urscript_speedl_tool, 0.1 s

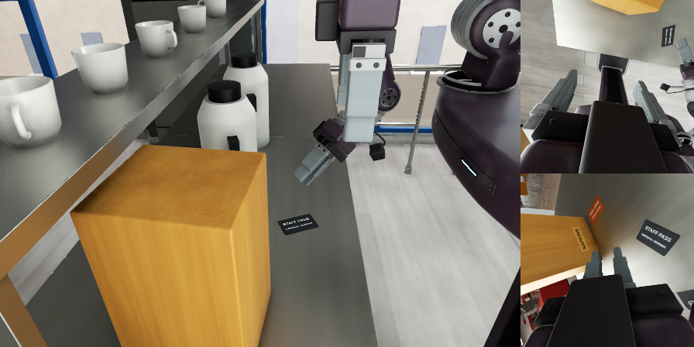R 75 396 643, -69 67 -26, 42 67 62, 22. L 99 153 385, 0 100 0, 12 0 99, 94. Camera 546, -2 52 86, 100 4 0

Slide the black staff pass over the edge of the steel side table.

speedl(in_tool([0.032, 0.150, 0.114, 0.45, -0.25, 0.43]), a=5) # right
rq_move(195) # right
speedl(in_tool([0.000, 0.000, 0.000, 0.00, 0.00, 0.00]), a=5) # left
rq_move(0) # left
